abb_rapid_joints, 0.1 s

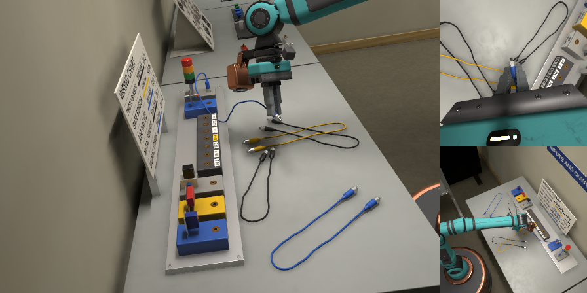R joints 32 -1 107 23 79 29, 581 -230 117, 14 36 -92, 90 35 28, 12. Camera 1004 703 627, -24 -83 -50, -93 35 -14
MoveAbsJ [32.4,-0.8,107.1,22.8,78.9,28.6], vmax, fine, tool0;
g_MoveTo 12.4;

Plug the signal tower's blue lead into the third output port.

MoveAbsJ [33.6,-1.9,107.9,23.7,78.1,25.1], vmax, fine, tool0;
g_MoveTo 0.0;
